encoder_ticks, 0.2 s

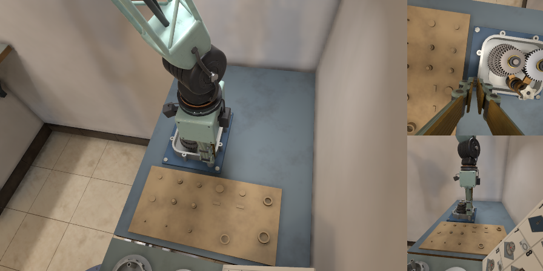R joints 36 39 121 0 20 -126, 546 -382 71, -1 0 -100, 100 0 -1, 8. Torso joints 155. Camera 213 -510 733, 50 20 -84, 23 -97 -10
2463,2494,3429,2047,2274,611,8,155

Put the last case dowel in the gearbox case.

2463,2499,3430,2047,2265,610,0,155
